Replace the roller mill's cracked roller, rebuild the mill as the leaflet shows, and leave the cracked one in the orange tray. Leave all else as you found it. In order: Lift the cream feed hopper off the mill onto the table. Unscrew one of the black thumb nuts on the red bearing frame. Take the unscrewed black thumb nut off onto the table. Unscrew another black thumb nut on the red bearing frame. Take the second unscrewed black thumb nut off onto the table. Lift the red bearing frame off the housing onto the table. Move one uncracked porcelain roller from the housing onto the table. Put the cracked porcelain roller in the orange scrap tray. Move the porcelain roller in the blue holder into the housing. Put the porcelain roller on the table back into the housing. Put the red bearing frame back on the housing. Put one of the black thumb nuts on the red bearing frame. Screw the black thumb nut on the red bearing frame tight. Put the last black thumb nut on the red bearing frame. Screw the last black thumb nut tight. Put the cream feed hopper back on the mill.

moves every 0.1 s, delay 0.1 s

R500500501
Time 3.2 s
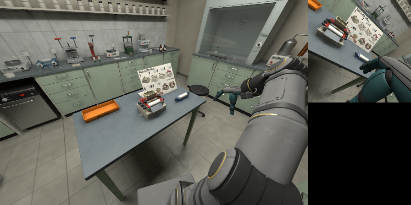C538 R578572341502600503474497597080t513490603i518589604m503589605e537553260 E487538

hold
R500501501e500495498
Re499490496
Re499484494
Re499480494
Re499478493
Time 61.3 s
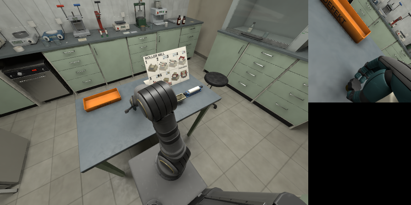C550 R462651366504600507449496586031t512518605i518562605m503561605e503553292 E471550

hold
hold
hold
R501493500
R501483500
R501468500
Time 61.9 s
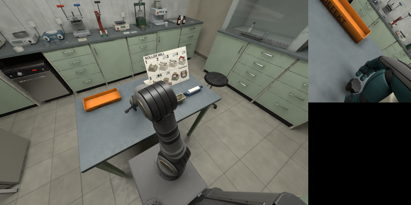C550 R462651366504600507449496586041t512512605i518567605m503567605e503553292 E471550

R501453500
R504443500500505500500
R510439502499513501500
R520445507499526501500
R530456513499540501500
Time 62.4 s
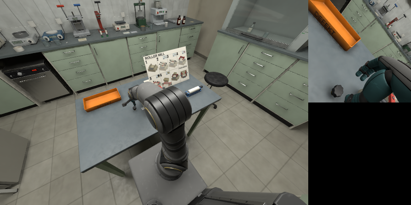C550 R463632366504600507453495588041t512512605i518567605m503567605e510549282 E471550

R537467517500552501500
R540477519501559501500
R543485519501562501500e470504501
R544491518501563501500
R545494516500563501500t500501500i500499500m500499501
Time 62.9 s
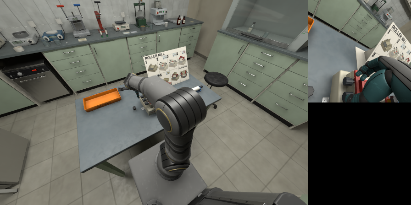C550 R478619372504600503518497598042t512512605i518567605m503567605e514548281 E471550

R545495516500563501500
R546494517500563501500m500499500
R548495518500563500500
R549496518500563500500
R550496519500562500500
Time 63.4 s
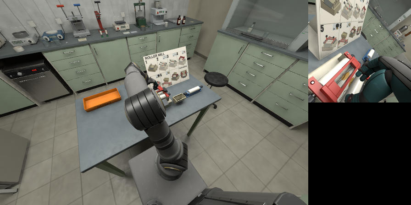C550 R499616378503600499588498547040t513513605i518566605m503566605e494555288 E471550

R549497519500562500500
R547498518500561500500
R539502514499555500500
R526506509499545500500
R514508504499531500500
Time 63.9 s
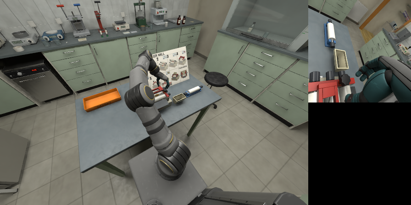C550 R519615383501600498592498462040t513513605i518566605m503566605e489572313 E471550

R505506501500517500500
R502503500
hold
hold
hold
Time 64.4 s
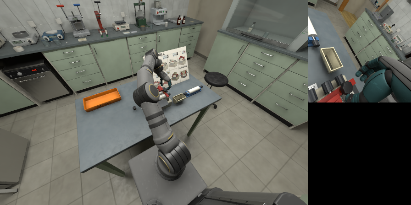C550 R522617384501600497578497438040t513513605i518566605m503566605e493578321 E471550

hold
Re507494500
Re513490500
Re518487500
Re519488500
Re519489500
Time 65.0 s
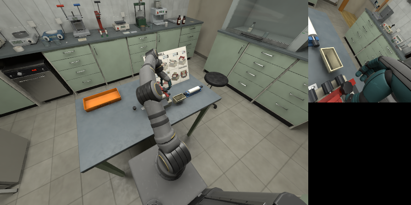C550 R522617384501600497578497438040t513513605i518566605m503566605e496575321 E471550

Re519491501
Re518492501
hold
hold
hold
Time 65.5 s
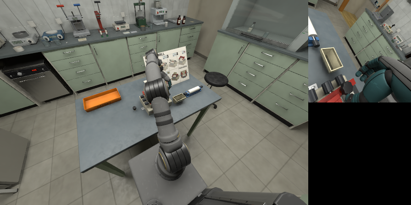C550 R522617384501600497579497438040t513513605i518566605m503566605e504572321 E471550

hold
hold
R500507500
R501513500
R501517500
R501516500500501500500
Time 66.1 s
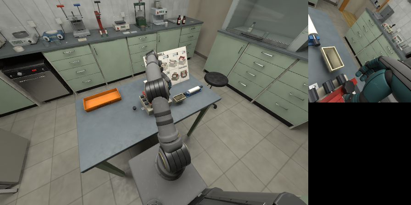C550 R522619384501600497579497438040t513513605i518566605m503566605e504572321 E471550

R501512500
R501508500
R501504500
R500502500
hold
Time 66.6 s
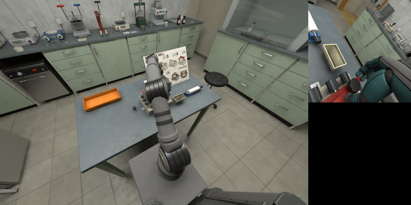C550 R523623384501600497578497437040t513513605i518566605m503566605e504572322 E471550

R500500500t500503500i500497500m500498500
Rt500508500i500491500m500492500
Rt500512500i500488500m500488500
Rt500502500i500499500m501500500
Rt501507499i500496499m500499500
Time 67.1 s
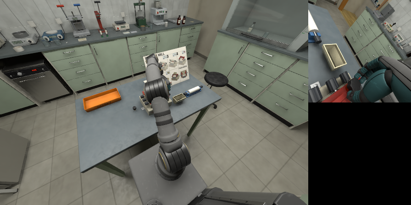C550 R523624384501600497578498437023t513521605i518557606m503557605e504572322 E471550

Rt501510497i499494498m500499499
Rt501513497i499491498m500495499
Rt501509497i500493498
Rt501509498
hold
Rt501510498
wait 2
R501500500500478500500t502515496i499490498m500497499
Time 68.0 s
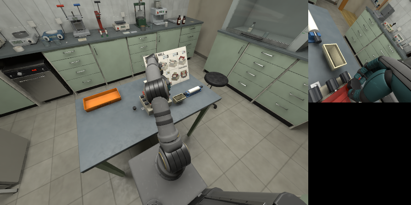C550 R523624384501600497578498437021t513523604i518557605m504556604e504572322 E471550

R501500500500456500500t502517495i499489497m500496499
R501499499500439500500t502518495i499488497m500495499
R501499500500433500500t502518494i499488496
R501499500500431500500t502521493i499486496
R500499500500430500500t502523492i499486495m500495498
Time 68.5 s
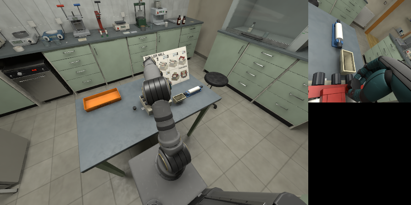C550 R523624385502600498599498489020t513523604i518556605m503555605e504561310 E471550

R500500500500430500500
R501500500500431500500
R501500500500434500500
R500500500500438500500
R500500500501445500500
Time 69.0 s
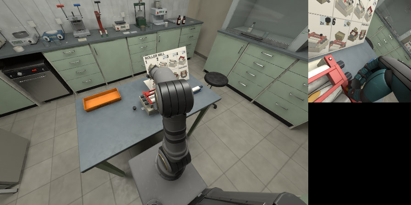C550 R522624387503600500565499576019t513523604i517556605m503554604e515550292 E471550

R501500500501451500500
R501500500501455500500
R502500501500457500500
R501500501500458501500
R501500502500456501500t500520493i500483495
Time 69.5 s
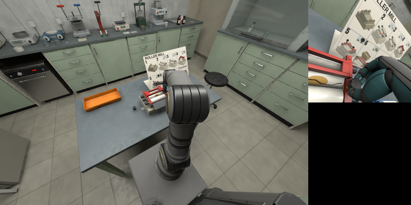C550 R520624387503600501499499600019t513525604i517557605m502556605e520549287 E471550

R500500502501451502500
R500500502501446502500
R500500502501442502500
R500500502501440502500
R500500502500437502500
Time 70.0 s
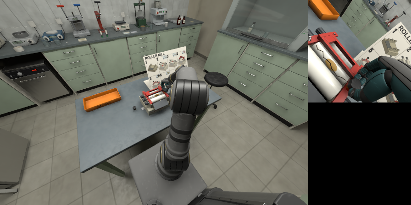C550 R519623386501600503435499576019t512524604i517556605m503555605e523551296 E471550

R500500502500435501500
R500500501499432501500
R499500501499431501500
R499500501499431501500
R499500501499437501500t500514496i500491498m501497499
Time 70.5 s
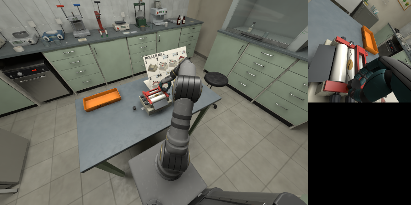C550 R518623384498600502400499494019t512524604i518556605m503555604e528562315 E471550

R499501501499451501500t500502500i500499500m500499500
R499501500499476501500t500499500i500501500m500501500
R499501500499512501500t500499500i500501500m500502500
R500500500499543500500t499499500i500502500m500503500
R500499500500562500500t499498500i500503500m500503500
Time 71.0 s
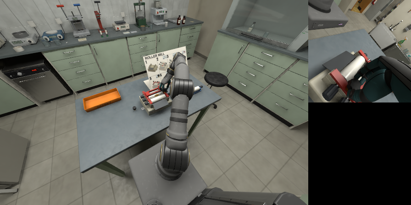C550 R519624383497600501418498442023t513521605i518557605m503556604e529573325 E471550

R500499500500569500500t500493499i500508499m500508500
R500499499500570501500t500492499i500506499
R501499500500570501500t500494500i500504500
R501499500500567501500t500498500
R501499500500565500500
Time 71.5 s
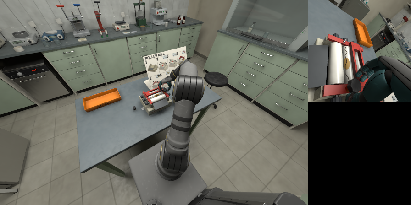C550 R518624385499600502405498530038t512514604i518565605m503564605e527557307 E471550

R501499500500562500500m501500501
R501499500500559500500
R501499500501554500500
R500499501501549499500
R499499501501545499500
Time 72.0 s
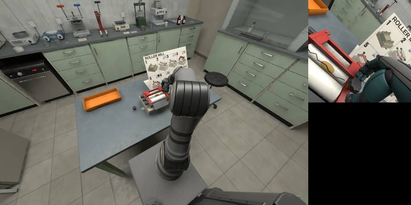C550 R519624386501600501462499593038t512514604i518565605m504565606e522550291 E471550

R498499502501543499500
R499498502501542500500
R499499502501546500500
R500498503501551499500
R501498503501559498500
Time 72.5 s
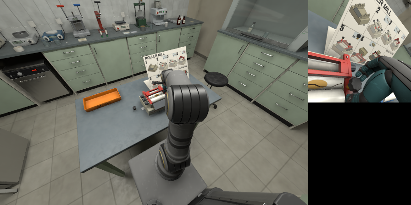C550 R520624387502600500523499597038t512514604i518565605m504565606e519549287 E471550

R502498503501565498500
R502498502501569498500
R501499501500571498500
R500500501500571499500
R499501500499572499500
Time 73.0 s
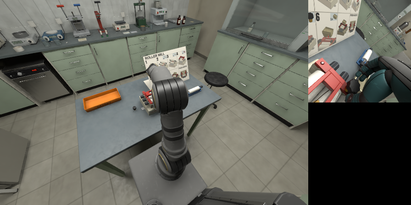C550 R523623386502600499590498543038t512514604i518565605m504565606e510553299 E471550

R499501499499571499500
R499501499499571500500m500499500
R498501499499560500500t500506500i500494500m500493500
R499501499499544500500t500512500i500488500m500489500
R499501499499526501500t501504500i500498500m500499500
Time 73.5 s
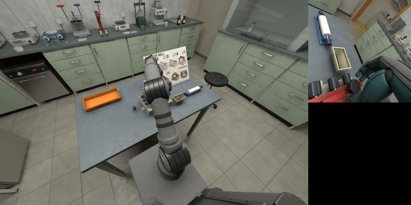C550 R523623384501600498586498448036t512514604i518564605m504563606e503569319 E471550

R500500500499513501500t501511498i500493499m500497499
R500500500t501500500i500499500
Rt501508499i499492499m500494499
R501500500500500500500t502516496i499488497m500493498
Rt502522492i499485495m500492497
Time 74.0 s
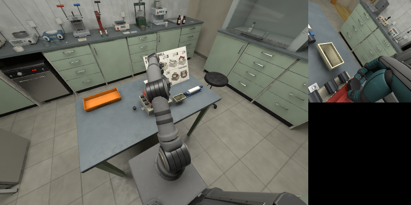C550 R523623383500600496571497430022t512521604i518557605m504556605e504574324 E471550

R500500500500495500500t502521493i500487496m500494498
R500500501500476500500t502519494
R500499501500454500500t502517495i499488496
R500499501500438500500t502516496i499489497m500495499
R500499501500431500500t502515496
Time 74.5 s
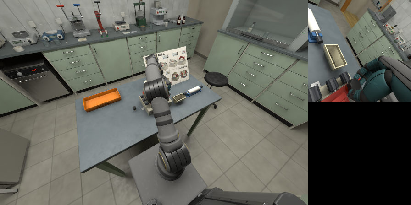C550 R523623384501600497584498446019t512523604i518555605m503554605e503570320 E471550

R500499500500430500500i500490497
R500500500500429500500t502514496
R500500500500429500500i499491497m500496499
R500500500500429500500
R500500500501431500500
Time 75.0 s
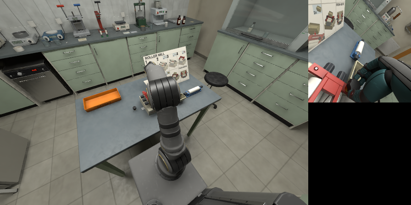C550 R523623386503600498591498541020t513522604i518555605m503553605e509554299 E471550

R499501500500434501500m501497499
R500501500501442501500
R500500500501450501500
R501500500501455500500
R501501500500458500500t499512497
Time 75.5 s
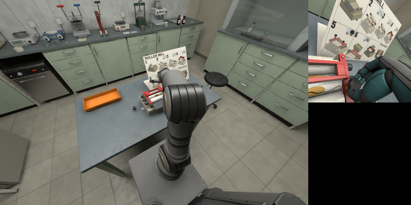C550 R520623387502600501525498597020t514523604i518556605m503554605e519549287 E471550

R501501500500459500500
R500501500500456501500
R500500501500450502500
R500500501500445502500
R500500501500441502500m500494497
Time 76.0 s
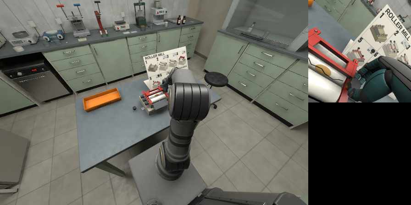C550 R520623386503600502464499593020t513524604i518557605m503555606e522550290 E471550

R499500501500438502500
R499500501500435502500
R499500501500433502500
R500500501499431502500
R500500501499430501500
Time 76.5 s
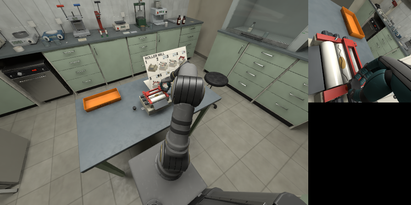C550 R518623385500600503405499532020t513523604i517556605m503554605e526557306 E471550

R500500500499430501500
R501500500499437501500t499507499i500494499m500498500
R501500500499453501500t500501500i500499500m500499500
R501500501499480501500t500499500i500501500m500501500
R500500500499516500500t500498500i500501500m500502500
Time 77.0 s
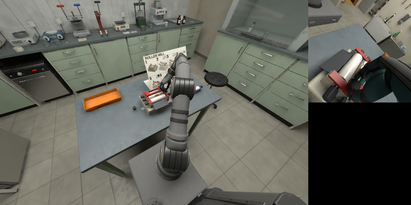C550 R519623383497600501417498444021t513522605i518557606m503555605e529572324 E471550

R500500500499545500500t500498500i500502500m500502500
R500500500499562500500t500497500i500502500m500503500
R501499500500569501500t500493500i500507500m500508500
R500499500500570501500t500494500i500506500
R500499500500569501500m501505500
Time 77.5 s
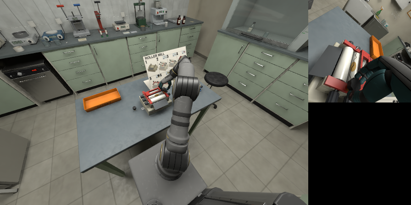C550 R518623384498600502400498493029t513518605i518561606m503559605e529563315 E471550

R500499500500567500500m501502500
R501499500500564500500
R501499500501562500500
R500500500501558500500
R500500500501553500500
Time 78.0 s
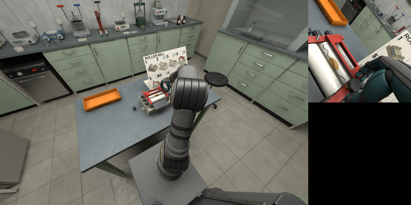C550 R519623386500600502436498577038t513514605i518565606m504564605e524551296 E471550

R499499500500549500500
R499499501501545500500
R499499502501543499500
R499499502501542499500
R499499502501546499500
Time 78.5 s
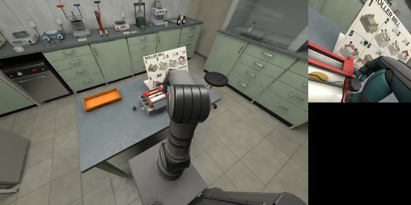C550 R520624387502600501500499600038t513514605i518565606m504564605e520549287 E471550

R500498503501552499500
R501498503501560499500
R501498503501566499500
R502499502501569498500
R501499501500571498500
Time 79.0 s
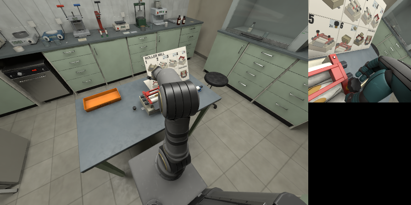C550 R522623387502600500568499573038t513514605i518565606m504564605e515550292 E471550

R500500500499571499500
R499500499499572499500
R498501499499572500500
R498501500499571500500t500502500i500498500m500499500
R498501500499559500500t500508500i500492500m500493500
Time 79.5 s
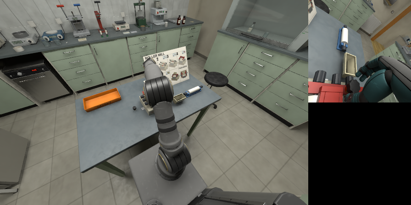C550 R523623385502600498598498482038t513514605i518565606m504564605e504562311 E471550

R499501500498542500500t500509500i500490500m500491500
R499501499499524501500t500505499i500496499m500498500
R500500499499512501500t500501500i500497500m500498500
Rm500498500
R500500500t500504499i500495499
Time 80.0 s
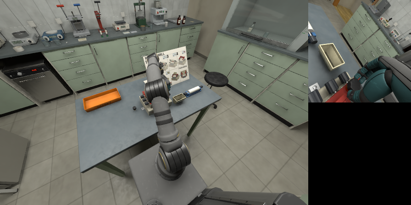C550 R522623383500600497572498431025t513521604i518558605m504559605e504574323 E471550

Rt500507498i500495498m500498499
Rt500508498i500494498m500498499
R500500500500493500500
R501500500500473500500t501508499i499493499
R501500500500452500500t501509498m500498499
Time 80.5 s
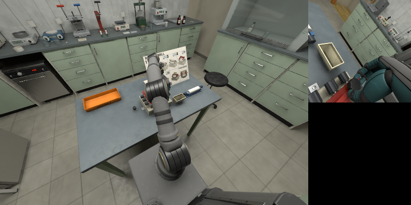C550 R523623383500600497572498431021t513522604i518556605m504556605e504574323 E471550

R500500500500437500500i499493498
R500500500500431500500t501510498i500493498
R500500500500429500500t501511497i500492498m500498500
R500499500500429500500t501513497
R500500500500429500500t500514497i500491498m500498500
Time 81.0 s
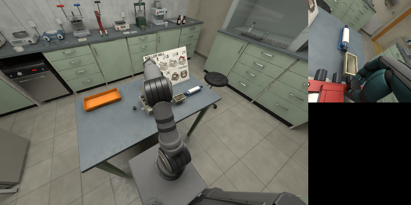C550 R523623385502600498600498504021t513521604i518555605m504555604e505559307 E471550

R500500500501430500500t500514496
R500500500501431500500
R500500500501434500500
R500500500501442500500
R501500500501451500500
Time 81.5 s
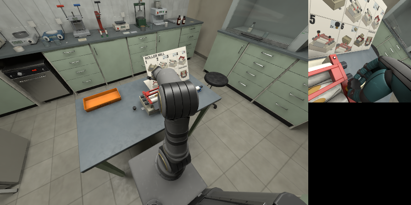C550 R521623387503600500551499586020t513523604i518556606m503555605e516550290 E471550

R501500500501456500500
R502500500500458500500t500511497i499489497m500496499
R502500501500459500500
R501501501500456501500
R501500501500450501500
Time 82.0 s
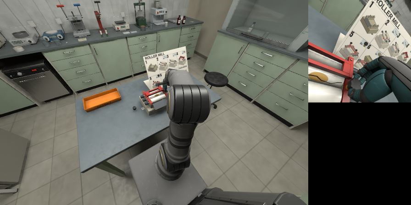C550 R520623387503600502488498599020t513523604i518556606m503556605e521549287 E471550

R501500501500444502500
R500500501500441502500
R500500501500438502500
R500500501500435502500
R500500501500433502500
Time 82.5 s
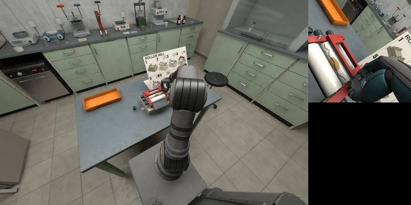C550 R518623386501600503422499563020t513523604i518556606m503555605e524553299 E471550

R500501501499431502500
R500501501499430501500
R500501501499429501500
R500501501499438501500t500506499i500495499m500499500
R500501501499454501500t499500500i499500500m500501500
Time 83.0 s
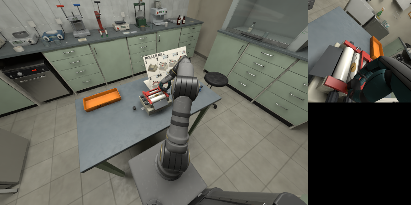C550 R518623384498600503404499471020t513522604i518555606m503555605e528566319 E471550

R500501501499484500500t499499500i500501500
R500500500499519500500t499498500i500501500m500502500
R500500500499548500500t499498500i500502500m500503500
R501499500499563500500t500497500i500502500m500503500
R501499500500569501500t500493500i500508499m500508500
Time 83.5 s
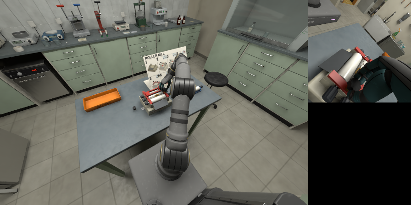C550 R518623383497600502409498458025t513520604i518558606m503557605e529569322 E471550

R502499500500570501500t500494500i500507499
R501499500500569501500t500496500
R501499500500567501500t500499500i500501500
R500499500500564500500
R500500499500562500500
